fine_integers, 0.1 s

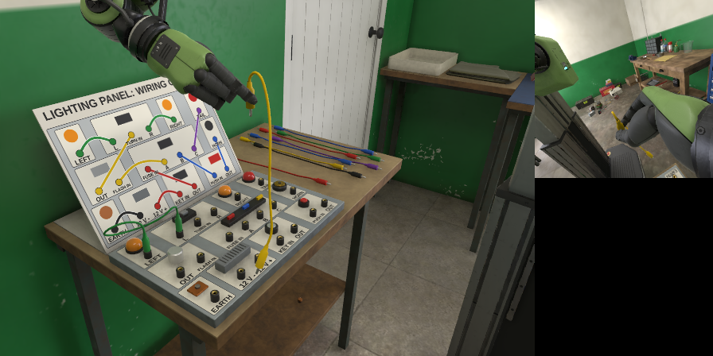R 334 -376 1162, -70 38 -61, 44 90 4, 0, tips 15 37 124, 16 59 125, 7 45 63, -11 43 56. Camera 706 57 1332, -61 -64 -47, -72 69 1
33414,-37600,116186,-4864,-21885,-2995,35,1527,3657,12421,1575,5862,12507,679,4522,6264,-1050,4349,5588

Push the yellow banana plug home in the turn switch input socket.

29267,-40938,116176,-6021,-21663,-3579,0,1658,5216,11889,1851,4233,11894,676,4528,6263,-1049,4356,5590
